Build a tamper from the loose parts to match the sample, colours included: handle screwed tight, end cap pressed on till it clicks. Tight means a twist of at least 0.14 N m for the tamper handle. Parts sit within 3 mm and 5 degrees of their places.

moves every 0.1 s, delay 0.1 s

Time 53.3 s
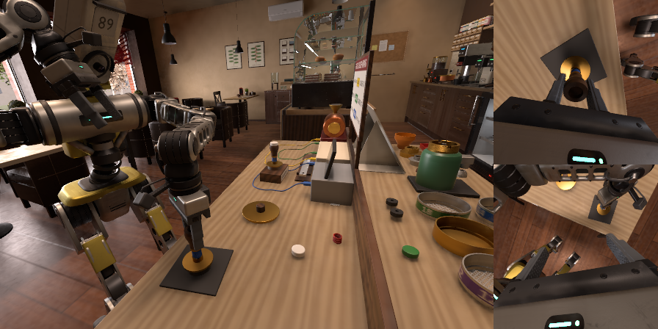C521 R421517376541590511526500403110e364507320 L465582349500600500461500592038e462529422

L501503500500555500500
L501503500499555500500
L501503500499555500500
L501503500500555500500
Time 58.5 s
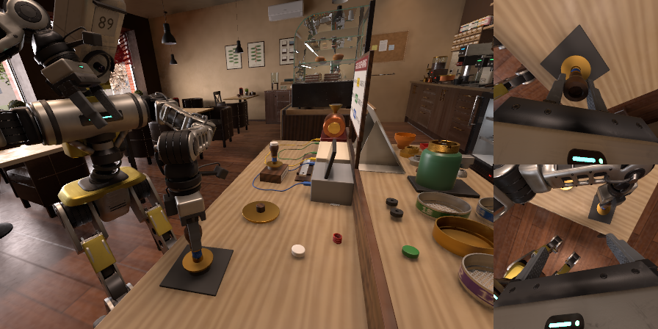C521 R421517376541591511526500403110e364507320 L465582349499600500531500405038e460535421

L500502500500552499500
L500503500500552499500
L500503500500552500500
L500503500500552500500
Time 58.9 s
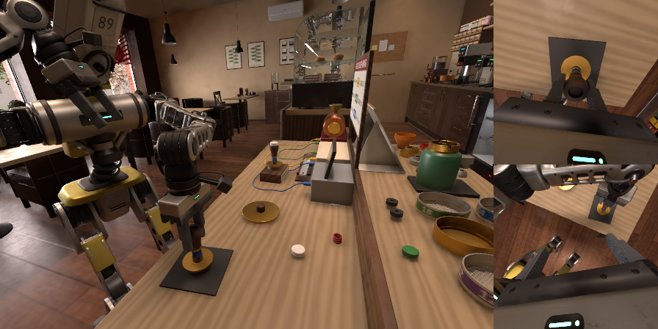C521 R421517376541591511526500403110e364507320 L465582349500600500445500416038e461533421

L500504500500553500500
L500504500500553500500
L500504500500552500500
L500505500500552500500
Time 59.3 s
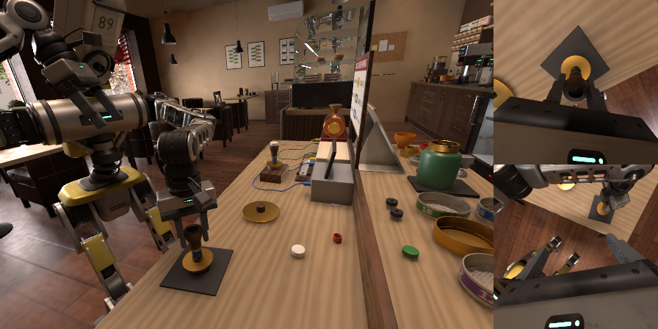C521 R421517376541591511526500403110e364507320 L465582349500600500402500480038e461531422

L500505500500552500500
L500505500500552500500
L500506500500553500500
L500506500500547500500
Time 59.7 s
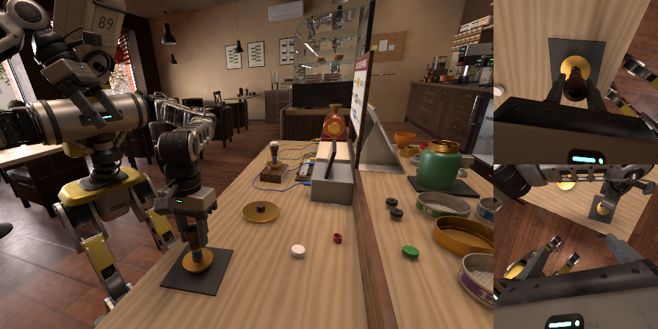C521 R421517376541590511526500403110e364507320 L465582349500600499417500556038e462530422

L500506500500537500500
L500507500500531500500
L500507500500529500500e499506500
L500506500500529500500
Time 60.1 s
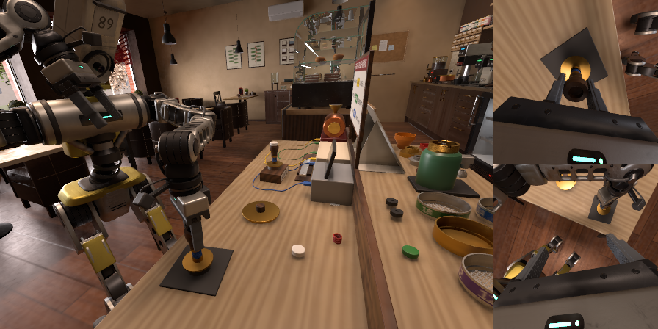C521 R421517376541590511526500403110e364507320 L465583349499600499450500587038e462529422

L500505500500529500500
L500505500500523500500
L500504500501511500500
hold
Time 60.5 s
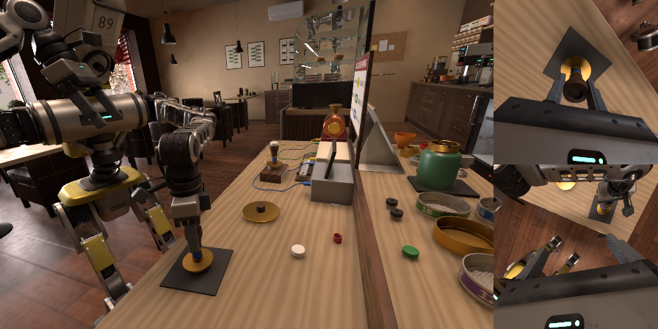C521 R421517376541591511526500403110e364507320 L465583349499600499484501599038e462530422

L499504501
hold
hold
R502510492502497497460
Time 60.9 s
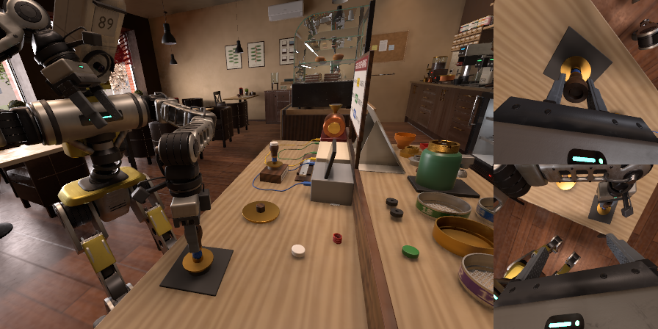C521 R421517376541591511526500403110e364507320 L465583349500600499484501599038e462530422

R505521484504495494460
R506530476506493491460 L499504501501500500500
R507536473507492489460
R507539470507491488460
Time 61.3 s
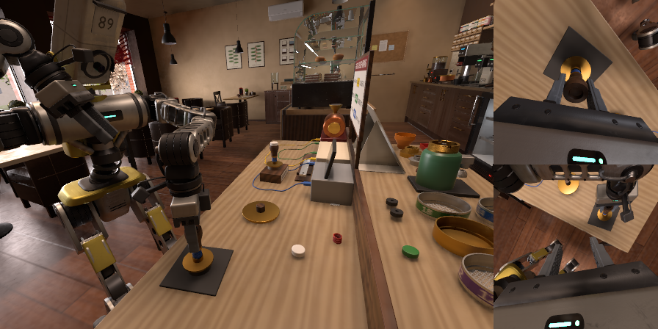C521 R423530367551583522536503407030e349523315 L465583349500600499485501599038e462530422

R507539470507491488470
R507538470508491488500
R507538470508491488500
R507538470507491488500
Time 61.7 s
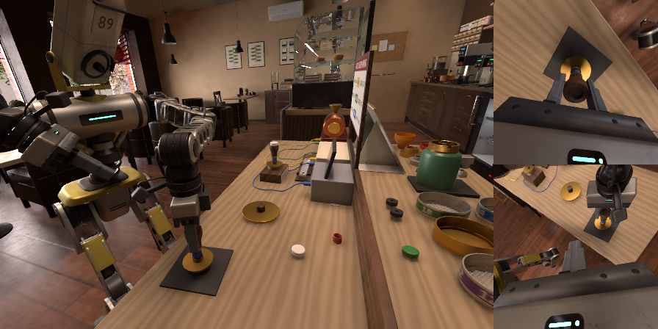C521 R425545355560571537548505412000e332535317 L465583349500600499485501599038e462530422

R507538470507491488500
R508538472507491487500
R510537474508491487500
R512534479508491487500
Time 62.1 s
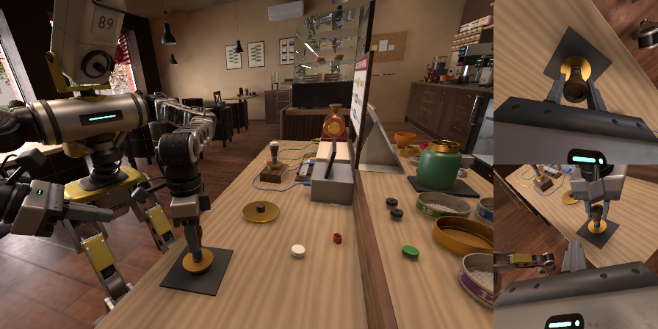C521 R428563341566552554562504421000e322548322 L465583349500600499485501599038e462530422

R515531484507491487500
R521532489504493491500
R528534495502496495500
R535531505
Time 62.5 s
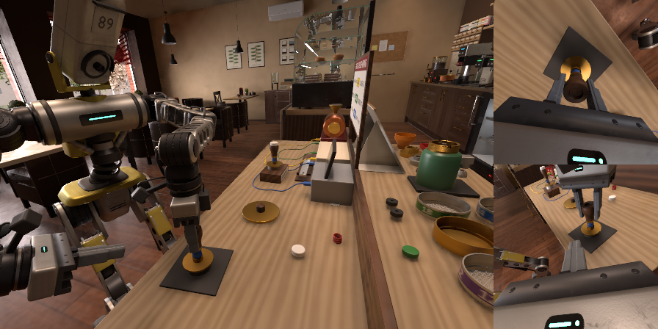C521 R435576336567538564569500428000e329557325 L465583349500600499485501599038e462530422

R540526513
R542521518
R539517519
R528512514
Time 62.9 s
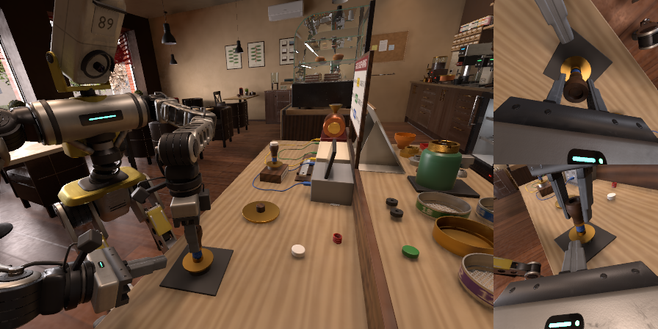C521 R455587342566537565570500429000e350565331 L465583349500600499485501599038e462530422

R518508509
R510507505
R506506504
R504507502
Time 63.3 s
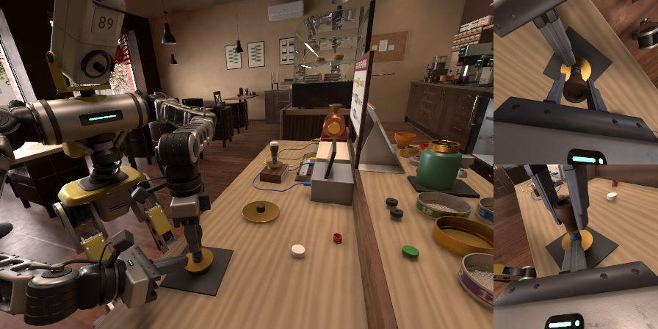C521 R460591345567537565570500428000e356566333 L465583349500600499485501599038e462530422

R503507502
R502505501
hold
hold
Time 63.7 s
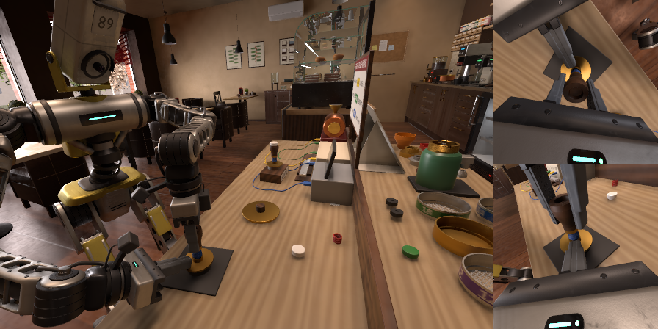C521 R461592345567537565570499428000e357566333 L465583349500600499485501599038e462530422

R499503500
hold
L499504501501501500500
L499503501501506500500
L499503501501513500500
L500503501500515500500
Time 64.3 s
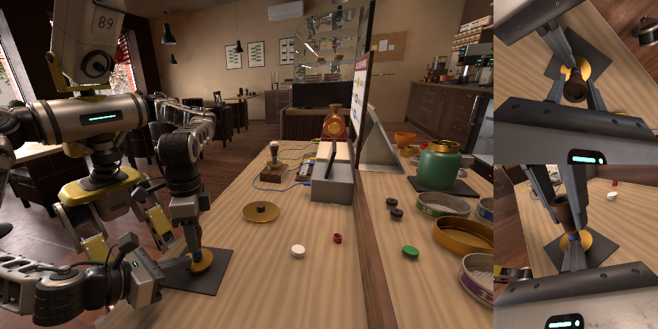C521 R461592345567537565570499428000e357566333 L465583349500600499491501600038e462530422

L500502501500516500500
L500502501501516500500
L500502501501515500500
L500501500500509500500
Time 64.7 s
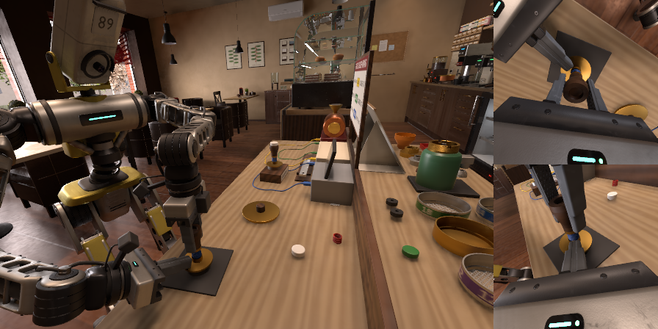C521 R461592346567537565570499428000e357566333 L465583349500600499514501599038e462530422

hold
L501501500500501500500
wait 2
L501501500500500500520
hold
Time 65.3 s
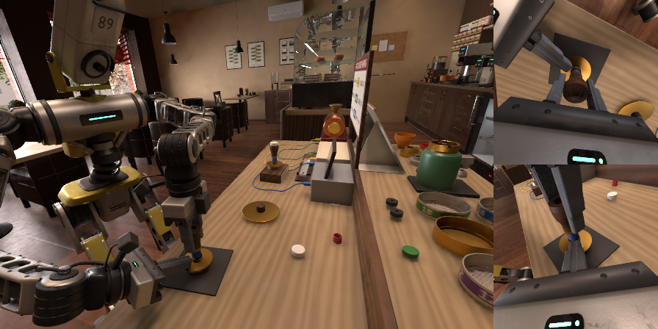C521 R461592345567537565570499428000e357566333 L465583349500600499519501598038e462529422

hold
hold
L500498500
R498499498 L500487500
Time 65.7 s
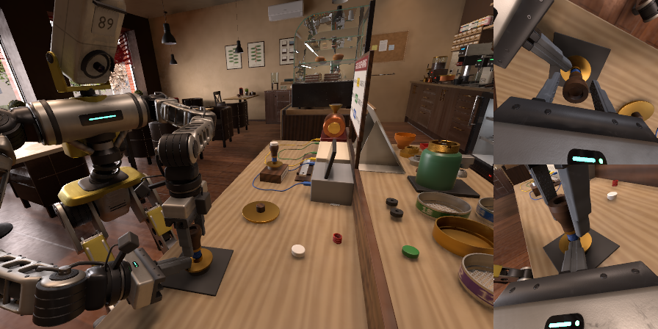C521 R461592345567537565570499428000e357566333 L465583349500600499519501598058e462529422

R495494495 L500475500
R489490488 L502471500500497500500
R481489481 L506475501499493499500
R473487474 L512483501498488499500
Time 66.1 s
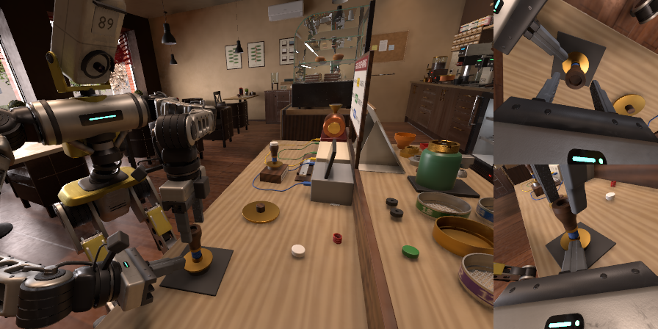C521 R458589342567538564569500428000e354565332 L466573349500600499516501599058e463525422

R469484471500500501500 L518491502497484499500
R471483476498503504500 L520497503497482498500
R475483482495506507500 L519499503497482498500
R477483485493508510500 L518500503496482499500
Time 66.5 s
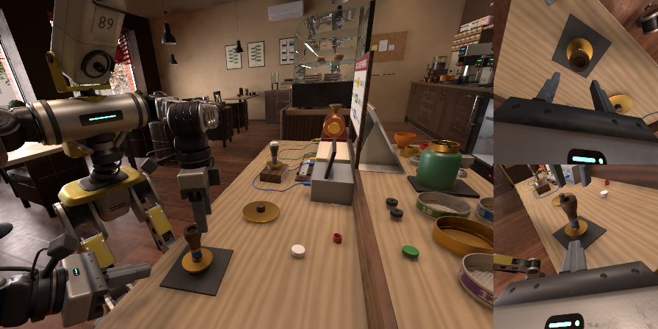C521 R443581331567544560566501425000e340559326 L474570350503600495488506599058e465523425

R478482486492509512500 L518501502496482499500
R478480488492510512500 L516502502496482499500
R477479488492510511500 L516502502496482499500
R476478488492509512500 L515502502496483499500
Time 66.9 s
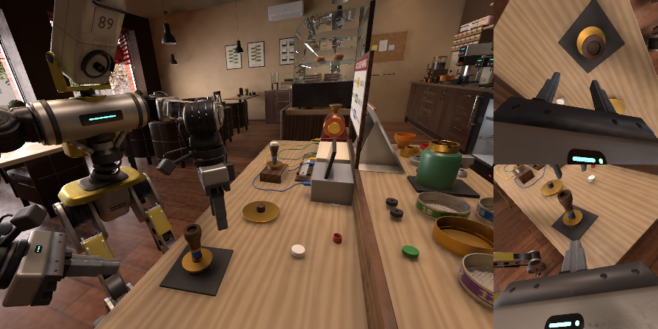C521 R434574326566560545555503417000e331551322 L481570351506599490465511593058e467523427

R476478488492509512500 L515502502496483499500
R476478489492509512500 L515502502496482500500
R476479489492509511500 L515501502495482500500
R481483491494508509500 L515502502495483500500
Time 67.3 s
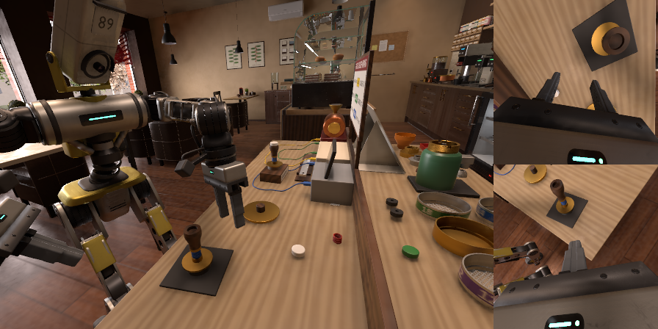C521 R422563321558577526541501409000e322538319 L488571351510598486439518577058e470524430

R487488494496505507500 L514502502495483500500
R493494496498502504500 L514502501495482501500
L514503502495482501500
R500500500 L514503502495483501500
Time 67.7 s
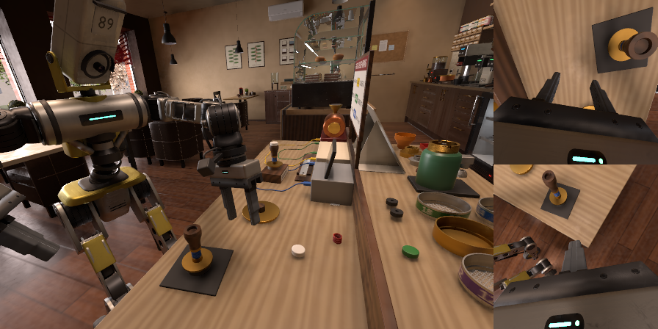C521 R418559319554582521536500407000e321535318 L495572352513597481420522556058e471525432

L514503502494483501500
L514503502494483501500
L514503502494483501500
L514502501494483502500
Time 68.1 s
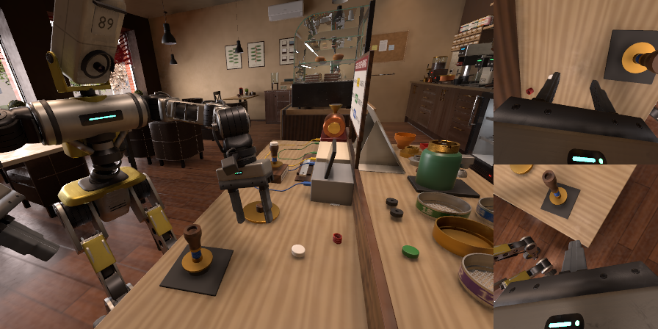C521 R418559319554582521536500407000e321535318 L500573353516596477409523535058e473526434

L514503502494483502500
L514503502494483502500
L514504502494483502500
L515504502493483502500
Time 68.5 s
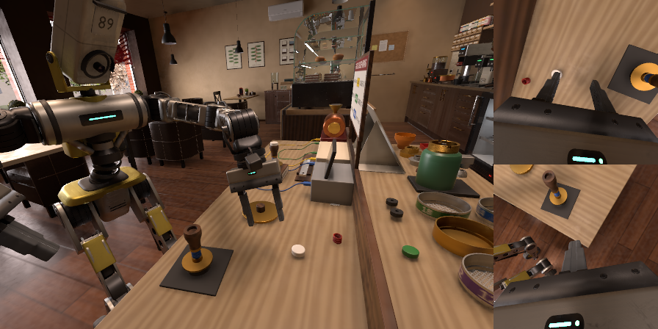C521 R419559319554582521536500407000e321535318 L506574353519594473403522508058e474528436

L515504502493484502500
L515504502493484503500
L515504502493483503500
L516505503493483503500
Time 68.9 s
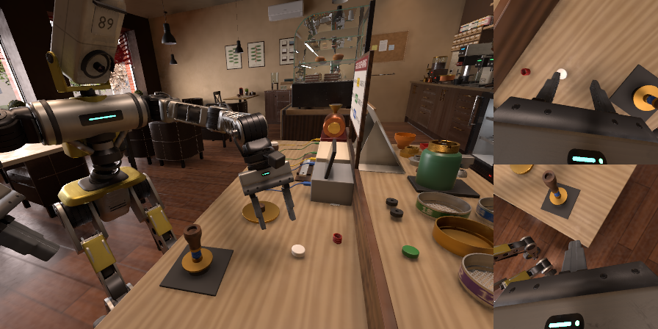C521 R419559319554582521536500407000e321535318 L514576354523592468404516477058e474530438

L517506503493484503500
L517508502492484503500
L517509502492484503500
L515511502493485503500
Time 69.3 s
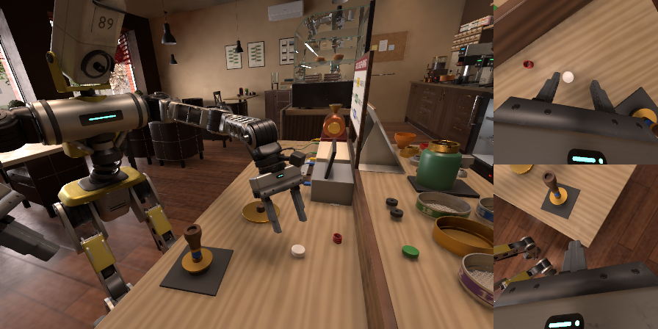C521 R419559319554582521536500407000e321535318 L520579354526590465411508455058e474531439

L512513501494488503500
L507515501496492502500
L503515501498496501500
L501509500
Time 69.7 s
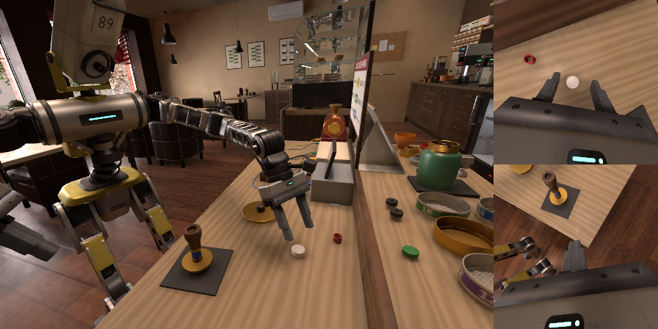C521 R419559319554582521536500407000e321535318 L525585355528588462419500441058e474534438

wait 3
L500500500
hold
hold
L500508500
L500516501
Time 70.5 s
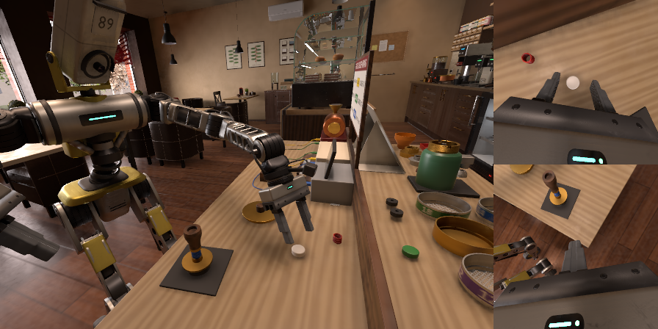C521 R418559319554582521536500407000e321535318 L525587355528588462419500441058e473536438

L500520501
L500520500
L499517500
L500513500
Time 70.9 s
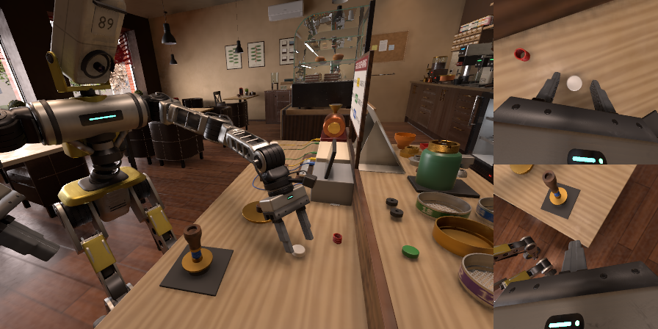C521 R418559319554582521536500407000e321535318 L525595355528588462419500441058e471539437

L500506500
hold
hold
hold
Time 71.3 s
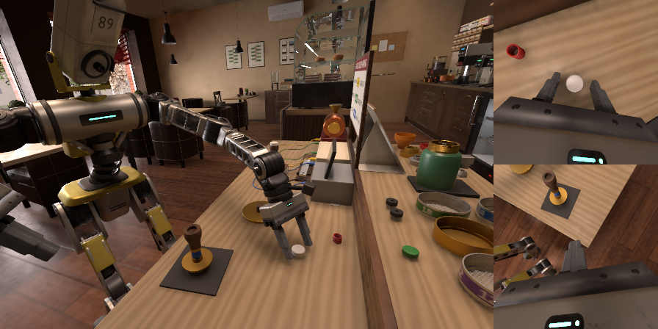C521 R419559319554582521536500407000e321535318 L525598355528588462419500441058e471540436

L500500500500500500460
L500500500500500500460
L500500500500500500460
hold
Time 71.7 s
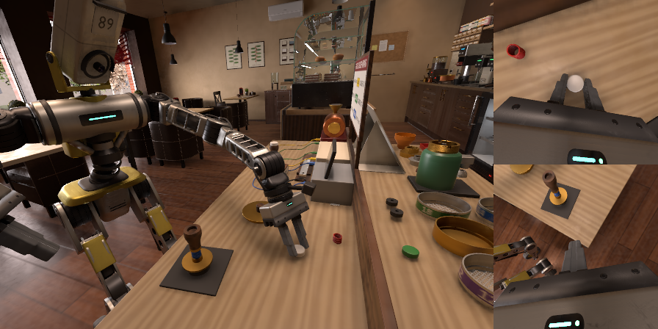C521 R419559319554582521536500407000e321535318 L525598355528588462419500441030e471540436

L499494500
L497484500
L489474498500501500500e507496513
L475470496500503500500
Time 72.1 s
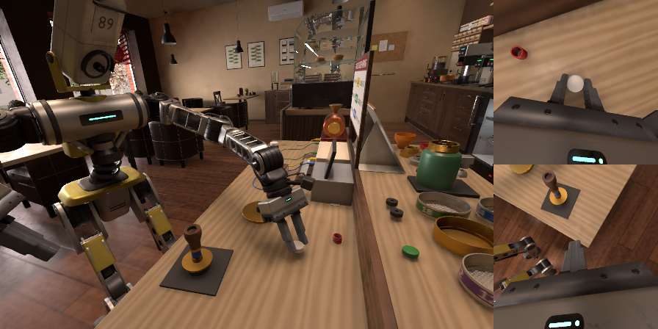C521 R419559319554582521536500407000e321535318 L524593355528588462419500441030e472539438

L464470494500503500500
L458471494500504501500
L456473493500504501500
L455475492501504501500
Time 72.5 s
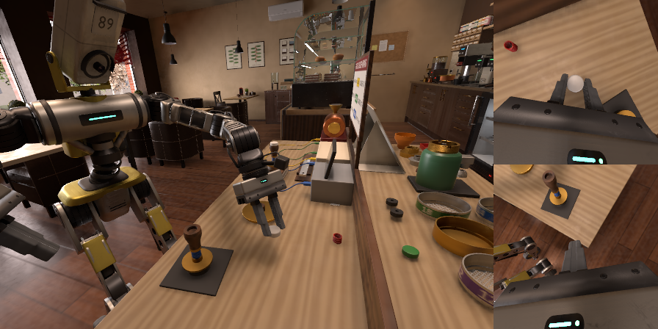C521 R419559319554582521536500407000e321535318 L505578353525588460416500446030e477537445

L454476492501504501500
L453477492500505500500
L452479492500505500500
L452480492500504501500
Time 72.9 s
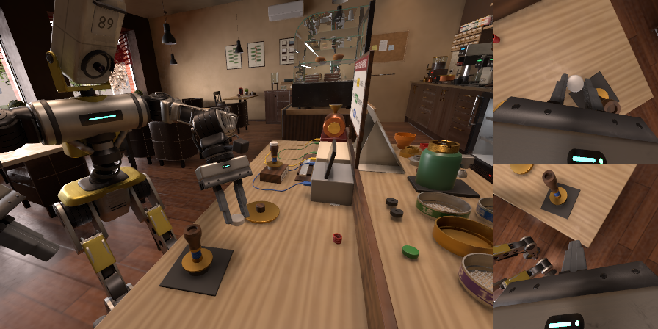C521 R419559319554582521536500407000e321535318 L485568350523588459412500452030e477534444

L454484493500503501500
L458490493500503500500
L469498495
L484506497501501500500
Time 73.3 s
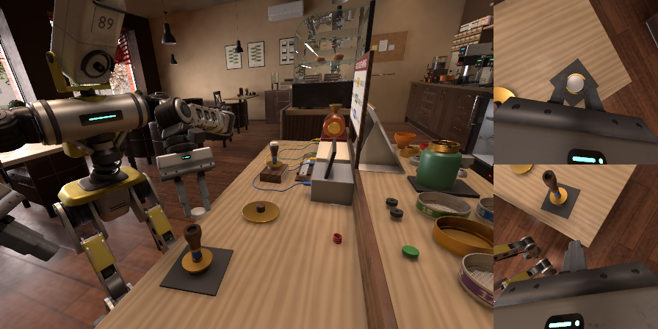C521 R418559319554582521536500407000e321535318 L467563348521588458411500455030e475532439

L494510499
L499510499
L500507500
hold
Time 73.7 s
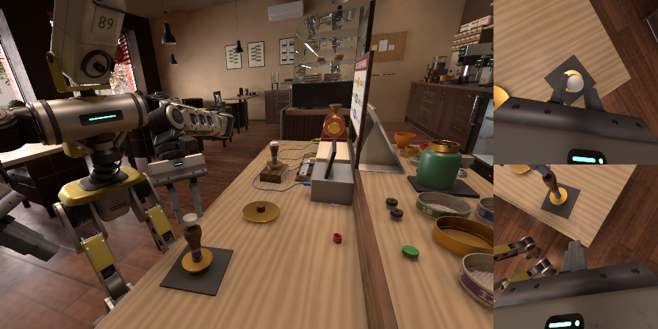C521 R419559319554582521536500407000e321535318 L465567348521589458410500456030e474534439

hold
L500500500
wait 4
L500503500
L500507500499500500500
L500508500
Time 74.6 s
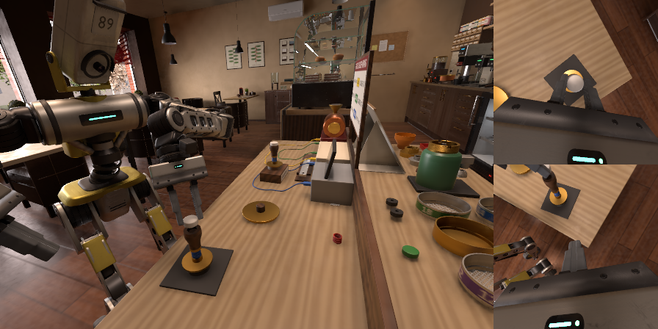C521 R418559319554582521536500407000e321535318 L465569348521588458410500456030e474535439

L500507500
L499507500
L499507500
L500505500
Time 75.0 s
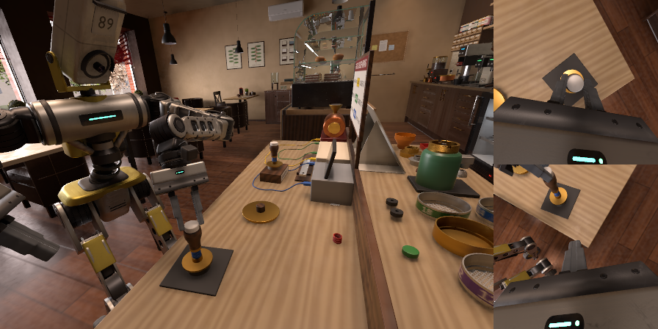C521 R418559319554582521536500407000e321535318 L465571348521588457410500456030e474537440

hold
hold
L500504500501500501514
hold
hold
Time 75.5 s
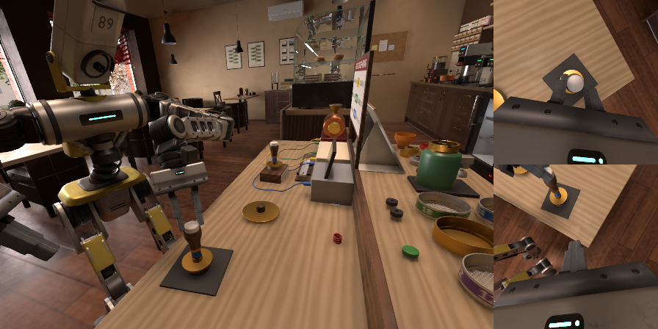C521 R418559319554582521536500407000e321535318 L465572348521588457410500456032e474537440

hold
L500498500503500502500
L500496500509500505500
L499495501513500507500
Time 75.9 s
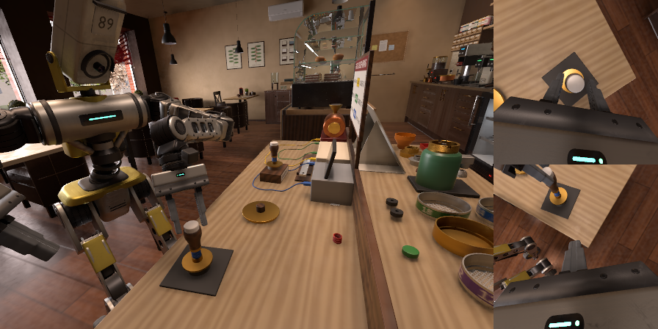C521 R419559319554582521536500407000e321535318 L465572348519590461410499456044e473535437

L499495501514500507500
L499496502514500507500
L499496501514500507500
L499496501514500508500
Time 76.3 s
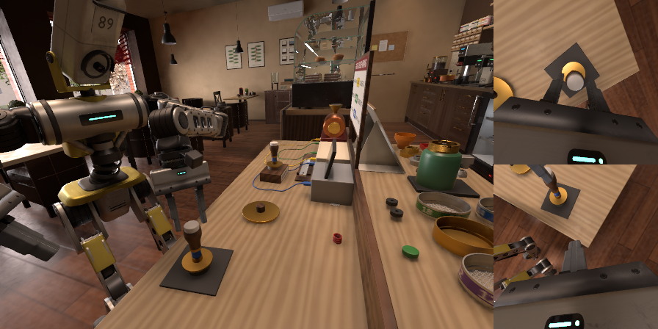C521 R419559319554582521536500407000e321535318 L465570349509598482410500456044e467530428

L499497501514500508500
L500498502511500506500
hold
L500500500
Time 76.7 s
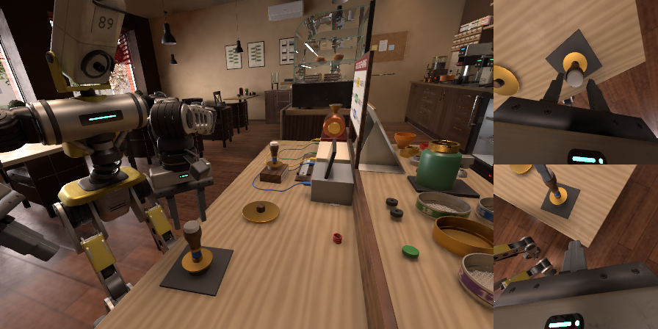C521 R418559319554582521536500407000e321535318 L465569349500600499410500456044e462526421

hold
hold
hold
L500500500500500500460
L500500500500500500460
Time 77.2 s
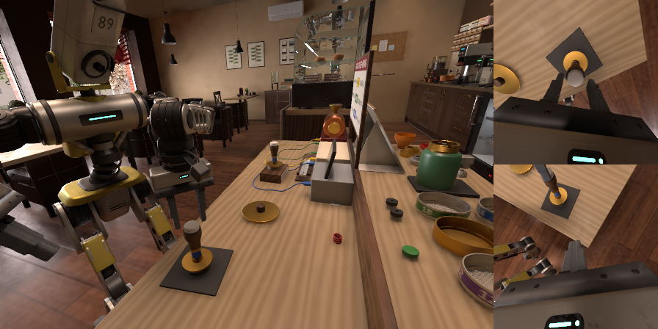C521 R419559319554582521536500407000e321535318 L465569349500600500410500456044e461525420

L500500500500500500473
hold
hold
L500503500
L501506500
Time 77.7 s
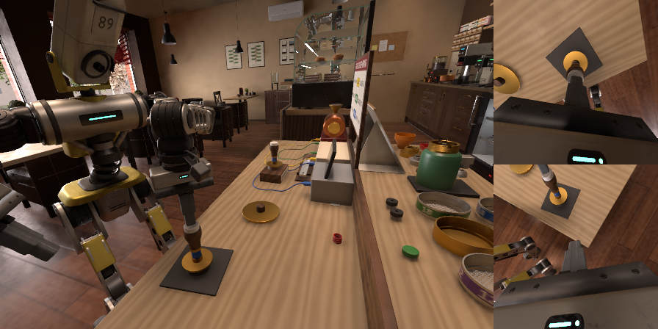C521 R419559319554582521536500407000e321535318 L465569349500600500410500456000e461525420

L501508500
L500509500
L500512500
L500514500
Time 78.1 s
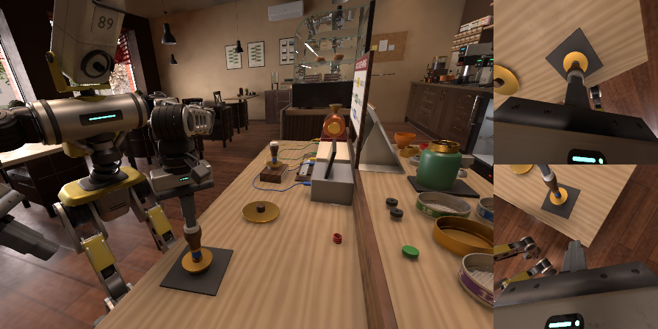C521 R418559319554582521536500407000e321535318 L465571349500600499410500456000e461526421

hold
hold
L500510500
L500505500
L500501500
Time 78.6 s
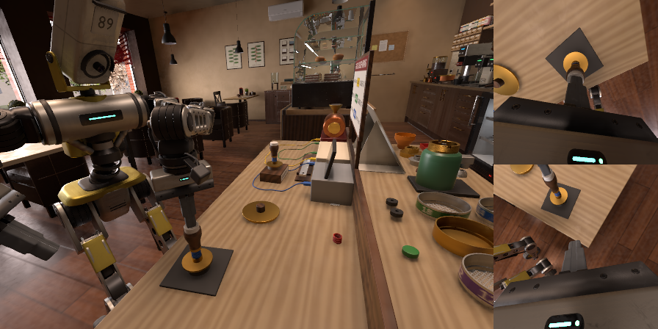C521 R418559319554582521536500407000e321535318 L465571349500600500410500456000e461526421

L500497500
L500496500
hold
hold
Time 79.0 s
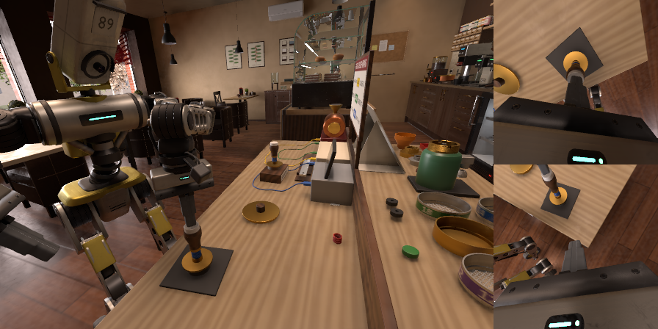C521 R418559319554582521536500407000e321535318 L465570349500600500410500456000e461526420

hold
L500500500500500500540
L500500500500500500540
L500500500500500500531
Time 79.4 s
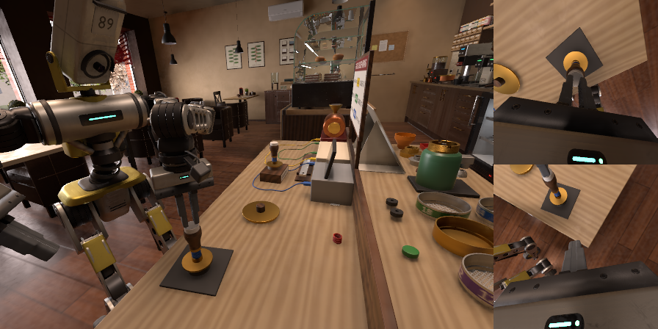C521 R419559319554582521536500407000e321535318 L465569349500600500410500456027e461525421

hold
L500502500
L500506500
L500508500
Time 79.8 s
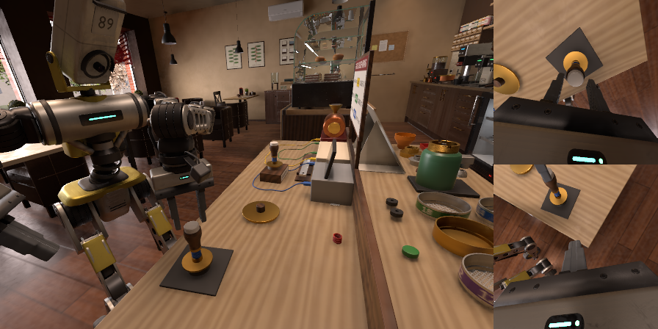C521 R419559319554582521536500407000e321535318 L465570349500600500410500456043e461526421

L500507500
L500505500
hold
hold
